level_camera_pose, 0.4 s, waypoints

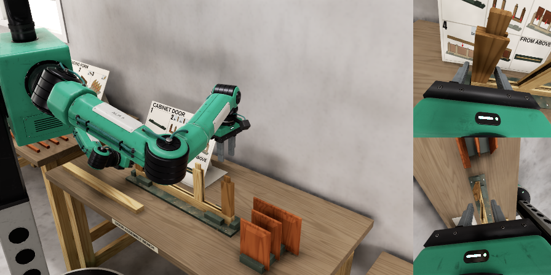R 43 675 1181, -1 100 0, -68 -1 -73, 42. L -324 886 1539, 61 42 68, 75 -1 -67, 60. Base. Camera 1775, -1 46 89, 100 3 0
R511669545499600500432499427042 L419721635561542568575499433060 B500500500

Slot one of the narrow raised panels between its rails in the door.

R528683527500600500432500426038 L413695631
